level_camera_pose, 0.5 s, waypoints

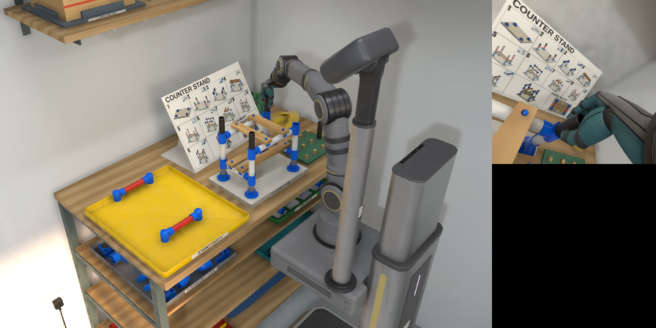R 77 857 1637, -2 100 1, -41 -2 91, 17, tips 12 24 105, 18 55 106, 4 52 105. Base. Camera 1097, 0 57 82, 100 0 0
R519714659498600501459498591017t500500500i500500500m500500500 B500500500

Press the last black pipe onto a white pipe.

R520705660498600501459498591034t500492500i500507500m500510500 B500499500
